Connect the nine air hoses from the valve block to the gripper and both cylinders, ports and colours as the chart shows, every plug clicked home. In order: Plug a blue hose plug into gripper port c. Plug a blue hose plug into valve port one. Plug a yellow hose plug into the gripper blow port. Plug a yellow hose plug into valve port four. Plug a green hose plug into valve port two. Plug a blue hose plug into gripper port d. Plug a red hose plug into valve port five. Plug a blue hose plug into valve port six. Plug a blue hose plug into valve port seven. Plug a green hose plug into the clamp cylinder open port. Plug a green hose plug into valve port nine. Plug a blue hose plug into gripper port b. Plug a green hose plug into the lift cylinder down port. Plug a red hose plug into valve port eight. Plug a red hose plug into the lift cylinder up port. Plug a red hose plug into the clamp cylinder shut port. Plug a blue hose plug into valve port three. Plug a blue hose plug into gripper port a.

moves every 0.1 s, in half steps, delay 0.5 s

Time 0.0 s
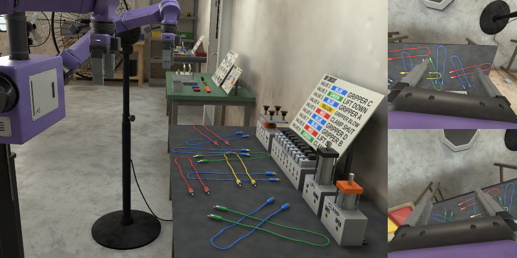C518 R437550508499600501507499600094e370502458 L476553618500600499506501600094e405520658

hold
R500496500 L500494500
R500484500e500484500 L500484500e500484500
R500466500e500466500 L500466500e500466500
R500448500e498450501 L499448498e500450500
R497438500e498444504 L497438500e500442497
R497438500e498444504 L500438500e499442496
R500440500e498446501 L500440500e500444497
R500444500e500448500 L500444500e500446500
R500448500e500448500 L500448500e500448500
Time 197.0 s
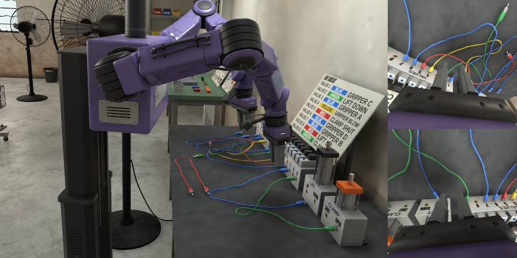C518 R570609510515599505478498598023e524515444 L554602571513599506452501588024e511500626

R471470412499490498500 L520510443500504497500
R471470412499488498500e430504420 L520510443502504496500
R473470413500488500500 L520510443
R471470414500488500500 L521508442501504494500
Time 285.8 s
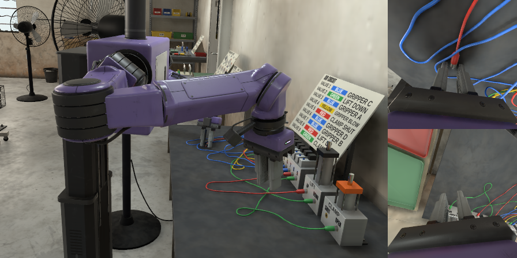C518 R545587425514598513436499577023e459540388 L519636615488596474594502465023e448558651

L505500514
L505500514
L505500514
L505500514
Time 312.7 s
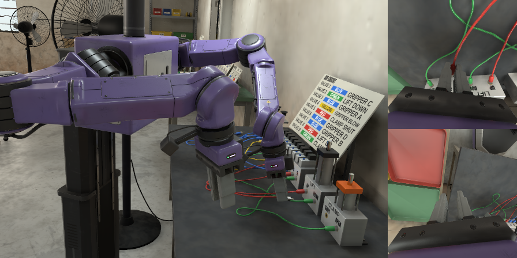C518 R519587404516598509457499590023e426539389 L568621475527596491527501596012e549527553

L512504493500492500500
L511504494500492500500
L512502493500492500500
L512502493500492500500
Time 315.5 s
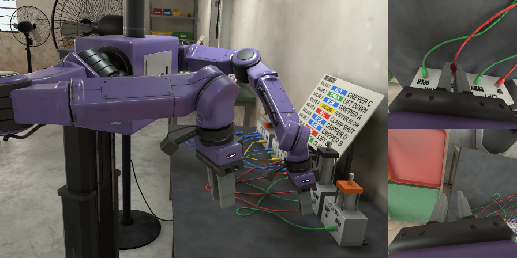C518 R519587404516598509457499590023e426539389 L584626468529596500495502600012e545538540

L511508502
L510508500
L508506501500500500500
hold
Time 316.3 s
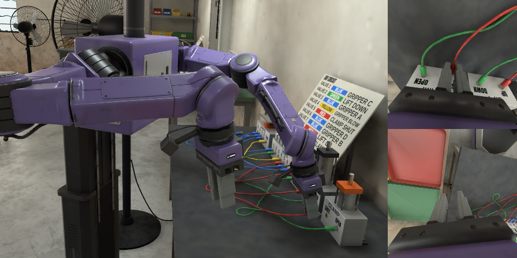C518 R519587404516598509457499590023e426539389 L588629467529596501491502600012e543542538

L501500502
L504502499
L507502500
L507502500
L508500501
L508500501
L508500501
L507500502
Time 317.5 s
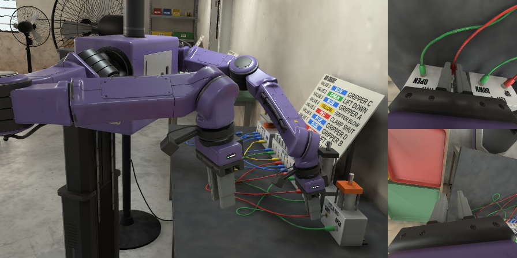C518 R519587404516598509457499590023e426539389 L590630467529596501491502600012e542543537

L506498501
L507498502
L508500501
L508500501
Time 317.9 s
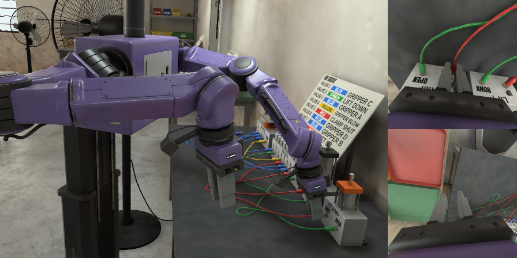C518 R519587404516598509457499590023e426539389 L591630467529596501491502600012e542544537

L508500501
L510500503
L511500502
L513500500
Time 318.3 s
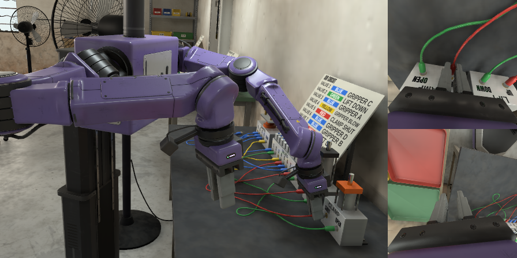C518 R518587404516598509457499590023e426539389 L591630467529596501491502600012e542544536

L514500502
L514500502
L516500501
L517500502
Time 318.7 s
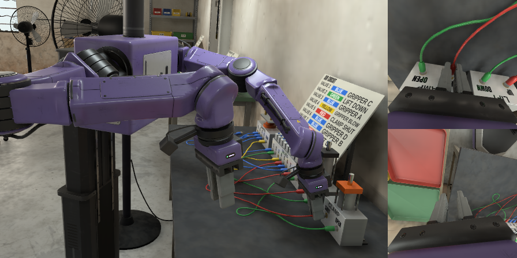C518 R518587404516598509457499590023e426539389 L592630467528596501491502600012e542545536

L517500502
L517500502
hold
hold
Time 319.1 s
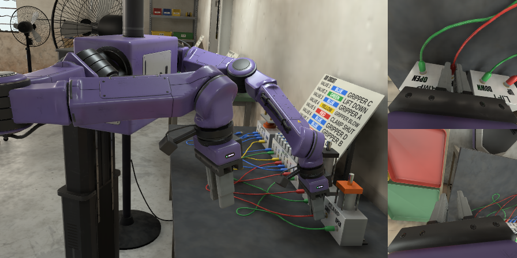C518 R518587404516598509457499590023e426539389 L592630467528596501491502600012e541545536

hold
hold
L510500503
L507500502
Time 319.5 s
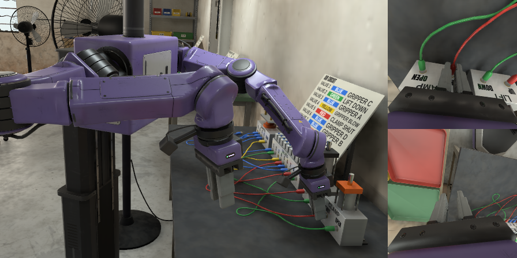C518 R518587404516598509457499590023e426539389 L593630467528596501491502600012e541546536

L504500502
L501500502
L498500501
L496500501
L494500502
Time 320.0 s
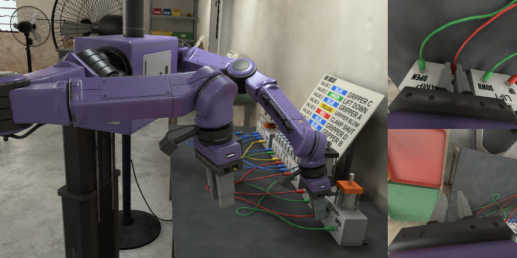C518 R518587404516598509457499590023e426539389 L593630467528596501491502600012e541546536

hold
hold
L494500499
hold
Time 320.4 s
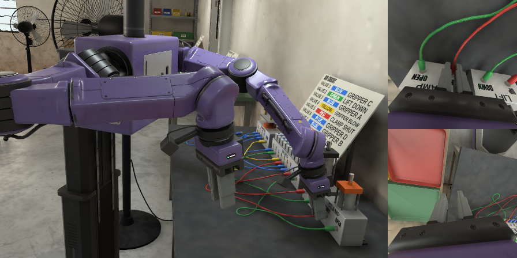C518 R519587404516598509457499590023e426539389 L593630467529596501491502600012e542545536

hold
hold
L496500501501500502514
L497500500501500502512
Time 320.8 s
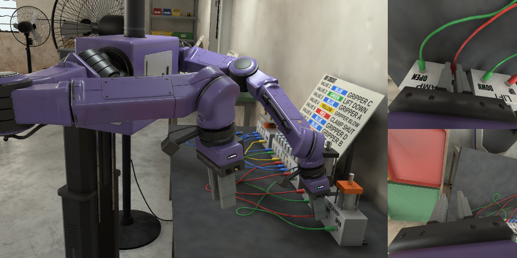C518 R519587404516598509457499590023e426539389 L593630467529596501492502600012e542544536

hold
L500496500
R500500500 L496484501
L490468503e513474518
L474450509
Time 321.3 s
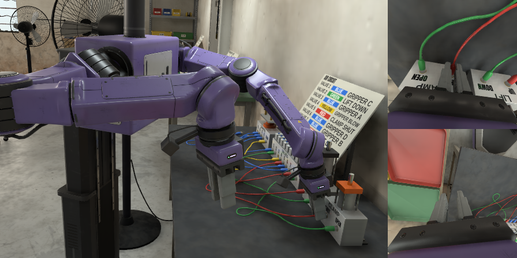C518 R519587404516598509457499590023e426539389 L593630467529596501491502600013e542545536

L457438519
L442432533
L436436548e523414565
L441450569
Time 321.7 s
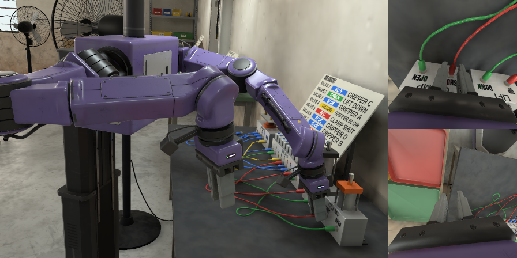C518 R518587404516598509457499590023e426539389 L593629467529596501491501600024e541544536

L455468586
L468484601e517448590
L475494611502500503500
L481498614
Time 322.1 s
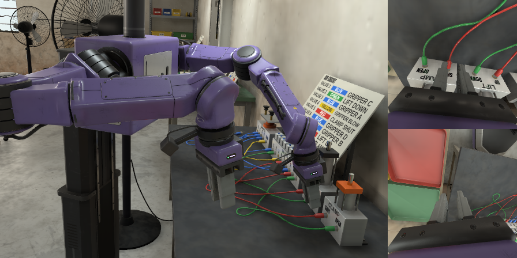C518 R518587404516598509457499590023e426539389 L587620470529596501492502600024e545534542

L482498616e504470599
L481498614
L479498616
L479498616e488482604
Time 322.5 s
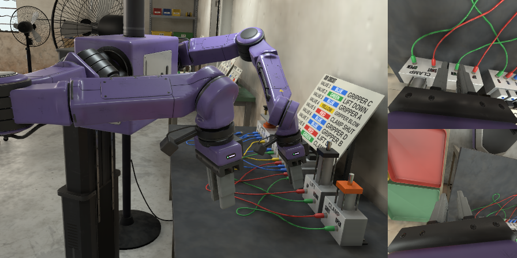C518 R518587404516598509457499590023e426539389 L578613483530595501492502600024e549521556

L479498616
L480500617
L480500617501498502500e471496612
L482500616501496502500
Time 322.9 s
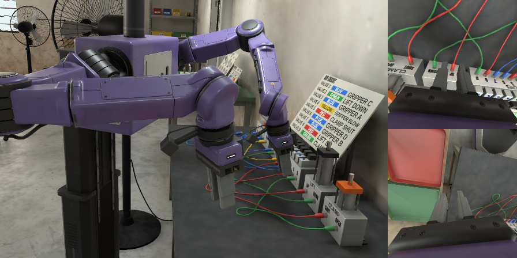C518 R518587404516598509457499590023e426539389 L575612502529596501492502600024e550515573

L482500616501494502500
L485500616500492500500e446518615
L486500618502492499500
L487500617503490500500
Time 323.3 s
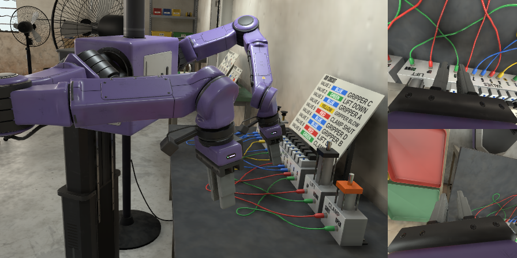C518 R518587404516598509457499590023e426539389 L572611522529596501492502600024e547512590

L489500618503490500500e415554616
L487500617501490502500
L487500617501490502500
L486504605501492502500
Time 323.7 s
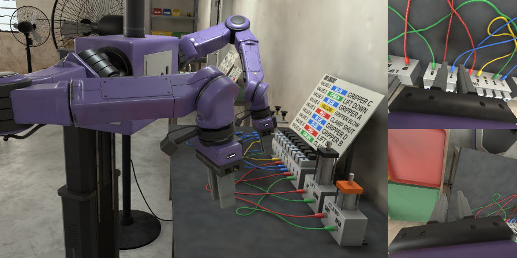C518 R518587404516598509457499590023e426539389 L569611539528596501490502599024e540513610

L486506595501492502500e355696563
L487508592503492500500
L489504606504490499500
L489502616504490499500
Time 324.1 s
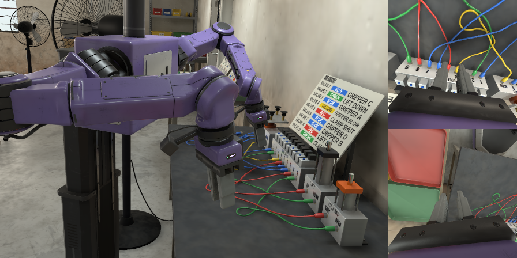C518 R518587404516598509457499590023e426539389 L567611559528596503485502599024e526522631

L486502622503490500500
L485504624503490500500e393554480
L486506622503488500500
L490510620504488502500e428534477
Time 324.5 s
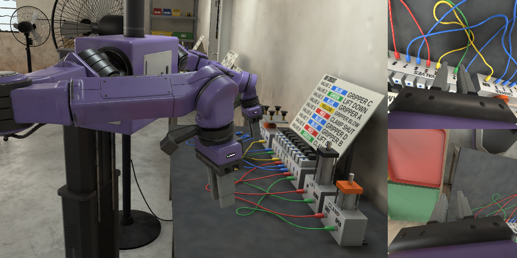C518 R518587404516598509457499590023e426539389 L565611578528596503480503598024e502553644

L496516618504486502500
L500520617501484502500e459508488
L503522618501484502500e472492499
L506522618500484500500
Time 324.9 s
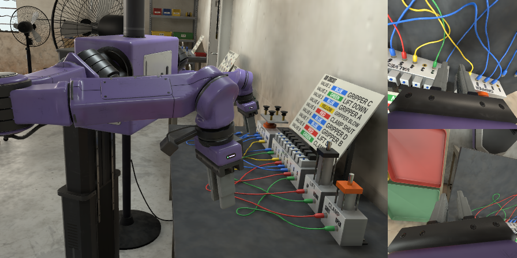C518 R518587404516598509457499590023e426539389 L564611597528596505474503597024e480568643

L506524615503484500500
L505524611502484499500e492484506
L503522605502484499500
L504518592502486499500
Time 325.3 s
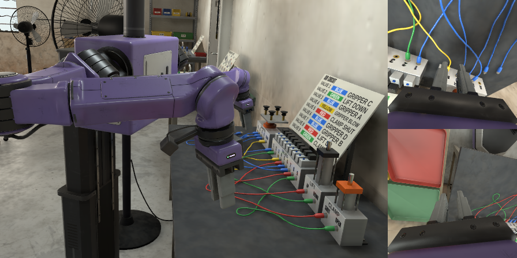C518 R518587404516598509457499590023e426539389 L563613617527596508467502594024e469572639

L502512573502490499500
L502508546
L501504524500496500500
hold
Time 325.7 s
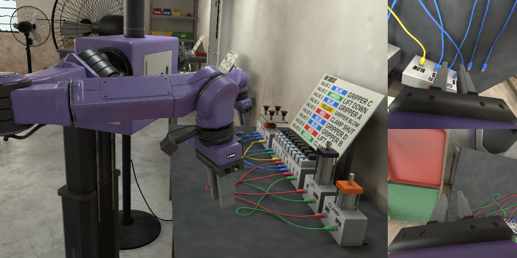C518 R518587404516598509457499590023e426539389 L564616635526596510459502591024e467571640

hold
hold
hold
hold
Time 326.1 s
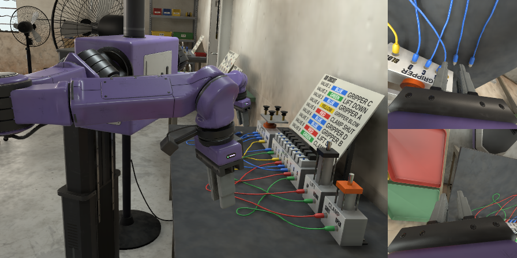C518 R518587404516598509457499590023e426539389 L565620650526596512453502588024e467569641

hold
L500500497
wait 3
L505508506
L508518511502498499500
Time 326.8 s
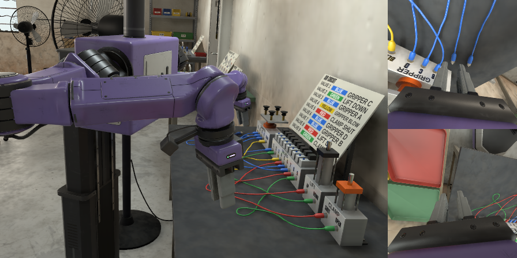C518 R518587404516598509457499590023e426539389 L565620652525596512452502587024e467569641

L513534518e514510499
L514544519502496499500
L512544516
L506536508
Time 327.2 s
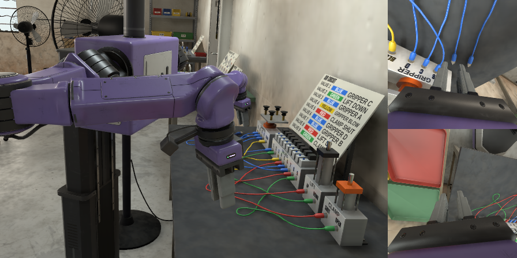C518 R518587404516598509457499590023e426539389 L565620651525596512452502587024e467569641

L501522504
hold
hold
hold
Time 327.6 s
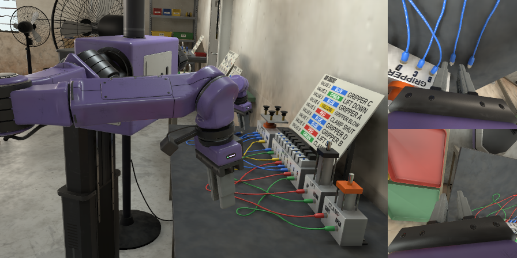C518 R518587404516598509457499590023e426539389 L567626654525596513450501587024e469570641

L500500500
L500504500
L502508499e505506496
L502510499498498501500
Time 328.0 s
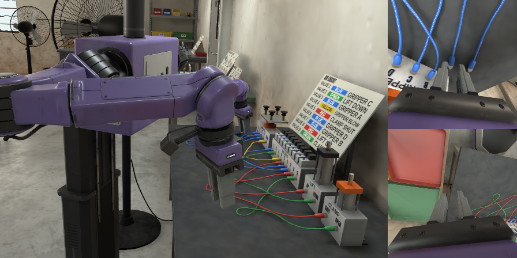C518 R518587404516598509457499590023e426539389 L567629655526596514450501587024e470570641

L502512499
L500514500
L500514500
L500512500
L500512500
L500512500
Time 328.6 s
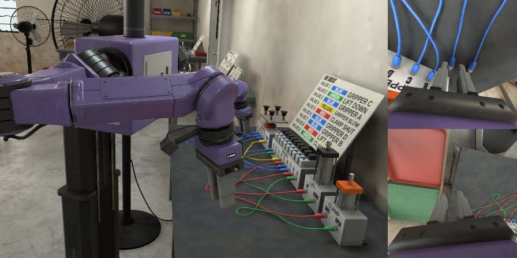C518 R518587404516598509457499590023e426539389 L568630655526596514450501586024e470571640

L500512500
L500510500
L500508500
L500506500
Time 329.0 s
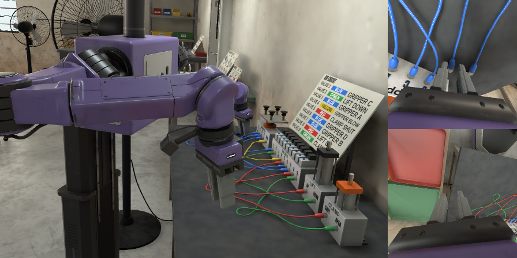C518 R518587404516598509457499590023e426539389 L568633655525596513449501586024e471571640

L500504500
hold
hold
hold
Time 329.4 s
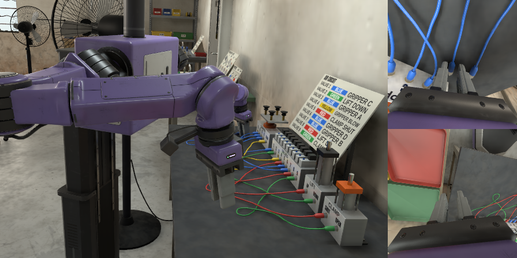C518 R518587404516598509457499590023e426539389 L568635655525596513449501586024e471572640

L500502497500500500477
L502504496
Le500508497
hold
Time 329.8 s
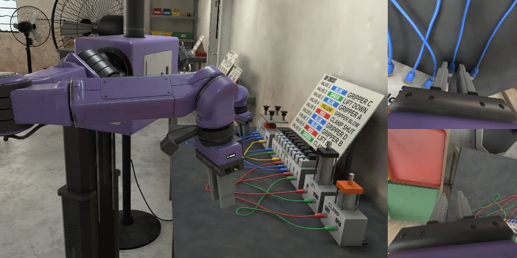C518 R518587404516598509457499590023e426539389 L568636655525596513449501586024e471572640

hold
L502504499
hold
hold
L499494498
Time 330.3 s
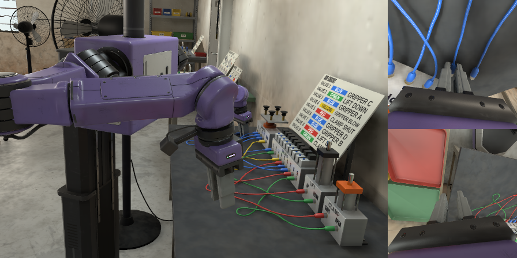C518 R518587404516598509457499590023e426539389 L568636654525596513449501586012e471572640

L496482498
L493462500
L487446500500502500500e484488502
L485436494500504500500
L484436485500506500500
L481442472500510500500e479490498
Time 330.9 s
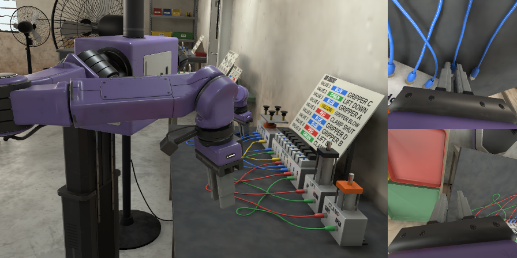C518 R518587404516598509457499590023e426539389 L568636654525596513449501586012e471573640

L477452460498514501500
L478460447498518501500
L480470440500520503500
L488478434501520502500e488476507
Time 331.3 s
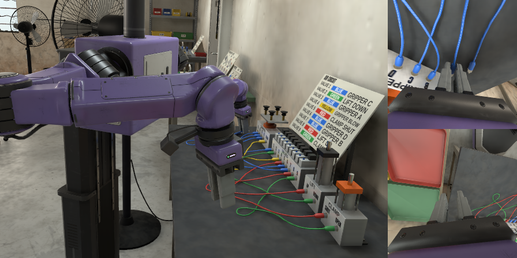C518 R518587404516598509457499590023e426539389 L566628654526596513450502587012e469571640

L492488429498518501500
L497494425498516501500
L500496423498516501500
L500496423500516500500
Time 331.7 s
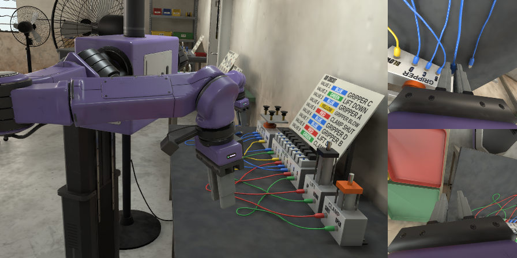C518 R519587404516598509457499590023e426539389 L563620649526596511455502589012e464569640

L500496423500516500500
L500496423499514498500
L503498423498514501500
L505498424498514501500e530494510
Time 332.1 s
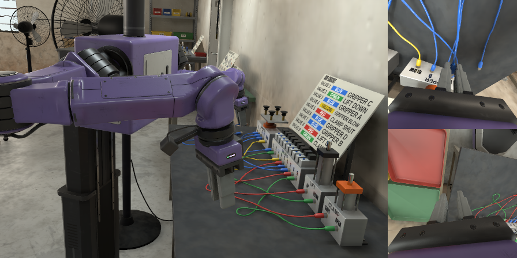C518 R518587404516598509457499590023e426539389 L561616636527596508467502594012e462565641

L509500426500512500500
L512502426500510500500
L515504426500508500500
L518504424498508501500
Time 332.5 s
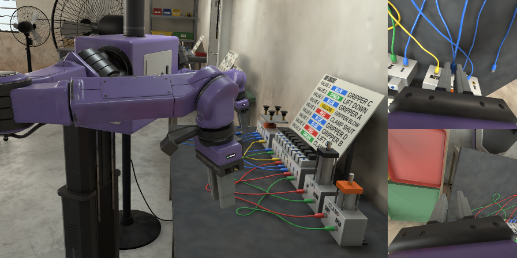C518 R518587404516598509457499590023e426539389 L561615623528596506475501597012e465563642

L521504424499506498500
L521504424499506498500e573478508
L518504427499506498500
L519504428498506501500
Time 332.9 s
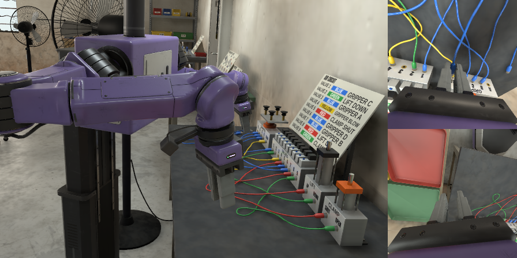C518 R518587404516598509457499590023e426539389 L562615610528596504482501598012e471561644

L520506430498508501500
L525510434
L527518440499506498500
L533528453
